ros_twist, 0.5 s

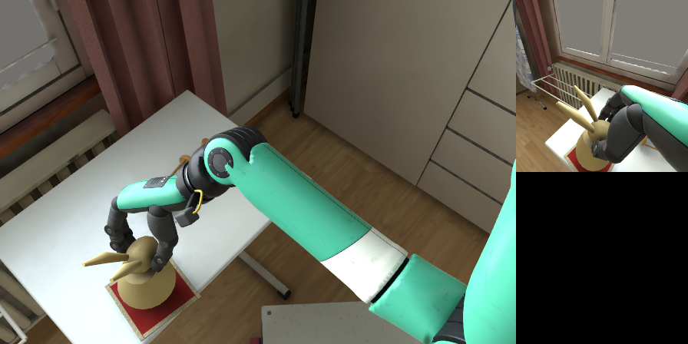R 455 -160 806, 21 37 -90, 86 -50 0, 41, tips 22 25 153, 30 85 154, 6 87 154. Camera 277 177 1525, -3 -56 -83, -100 5 0

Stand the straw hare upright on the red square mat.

twist: {linear: {x: 0.002, y: 0.000, z: -0.010}, angular: {x: 0.00, y: 0.00, z: 0.00}}
gripper: {position: 0.026}
thumb: {thumb_x: 0.000, thumb_y: 0.000, thumb_z: 0.000}
index: {index_x: 0.000, index_y: 0.000, index_z: 0.000}
middle: {middle_x: 0.000, middle_y: 0.000, middle_z: 0.000}
